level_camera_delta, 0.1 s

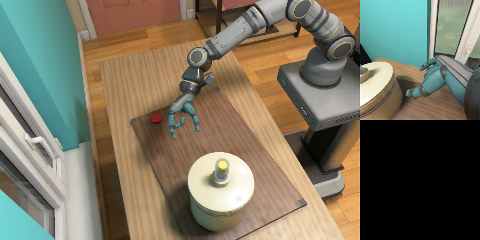R -19 741 543, 26 67 -69, -94 1 -34, 40, tips 12 3 104, 12 76 105, 6 36 63. Base. Camera 1742, -4 78 62, 100 5 0

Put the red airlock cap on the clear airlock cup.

R469535554498511499501t500500500i500500500m500500500 B500500500
